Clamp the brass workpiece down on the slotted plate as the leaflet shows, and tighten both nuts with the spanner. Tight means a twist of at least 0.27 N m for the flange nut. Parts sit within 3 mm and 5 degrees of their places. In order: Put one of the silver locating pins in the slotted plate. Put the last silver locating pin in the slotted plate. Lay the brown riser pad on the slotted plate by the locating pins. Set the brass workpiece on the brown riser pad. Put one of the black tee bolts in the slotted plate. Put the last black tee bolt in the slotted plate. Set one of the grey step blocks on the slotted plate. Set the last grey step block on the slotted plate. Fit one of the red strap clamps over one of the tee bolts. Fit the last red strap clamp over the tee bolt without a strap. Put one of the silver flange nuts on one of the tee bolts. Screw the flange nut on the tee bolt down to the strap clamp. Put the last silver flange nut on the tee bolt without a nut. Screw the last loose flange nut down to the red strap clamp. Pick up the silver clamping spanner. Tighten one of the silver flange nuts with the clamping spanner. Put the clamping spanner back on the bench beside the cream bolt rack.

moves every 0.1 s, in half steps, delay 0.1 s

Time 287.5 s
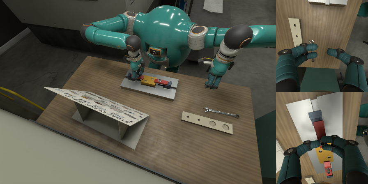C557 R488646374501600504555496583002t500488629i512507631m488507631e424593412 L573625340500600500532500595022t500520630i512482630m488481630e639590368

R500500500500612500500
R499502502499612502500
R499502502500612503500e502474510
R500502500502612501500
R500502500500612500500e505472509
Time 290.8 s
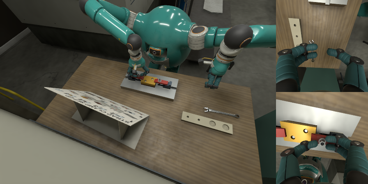C557 R488646374500600501401500512017t500482630i512516631m488516631e434564421 L573625340500600500532501595022t500520630i512482630m488481630e639590368

R500500500500452500500
R499502502498408499500
R499502502500388500500e479530491
R500500503500384500500
R503500500500382500500e485528490
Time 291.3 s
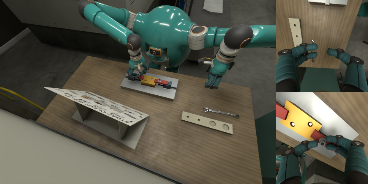C557 R488647374500600500410500457017t500482630i512516631m488517631e431569419 L573625340500600500532501595022t500520630i512482630m488481630e639590368

R500500500500382500500
R500500500500382500500e486528491
R499500502500384500500
R499500502500384500500e488528493
R500500500501382498500
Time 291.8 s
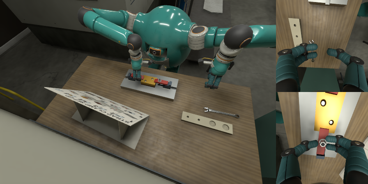C557 R488646375500600500496500400017t500482630i512516631m488517631e427577417 L573625340500600500532501595022t500520630i512482630m488481630e639590368

R500500500500382500500e491526492
R498500499500382500500
R498500499500384500500e491522495
R500500500500384500500
R500500500500382500500e495522493
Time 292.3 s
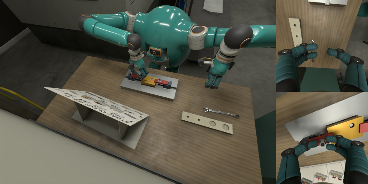C557 R487646374500600500587500451017t500482630i512516631m488517631e425584415 L573625340500600500532501595022t500520630i512482630m488481630e639590368

R500500497500382500500
R500500497500382500500e498520493
R501500498500382500500
R502500501500382500500
R502500501500384500500e498522493
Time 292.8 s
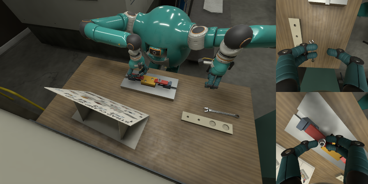C557 R487646374500600500584500555017t500482630i512516631m488517631e424591413 L573625340500600500532501595022t500520630i512482630m488481630e639590367

R500502500500384500500
R501500498500382500500e499518494
R500500500500382500500
R500498500498390499500t500506500i500496500m500495500
R500500500500432500500t500507500i500495500
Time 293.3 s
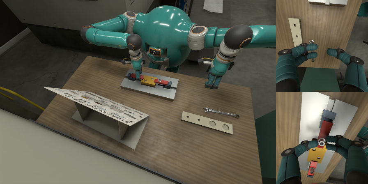C557 R488646374500600500490500600017t500482630i512516631m488517631e423596411 L573625340500600500532500595022t500520630i512482630m488481630e639590367

R500502500500474500500i500495500m500494500
Rt500500499i500495499m500494499
Ri500495500m500494500
Ri500495500m500495500
R500500500500508500500i500495500m500498500e502492501
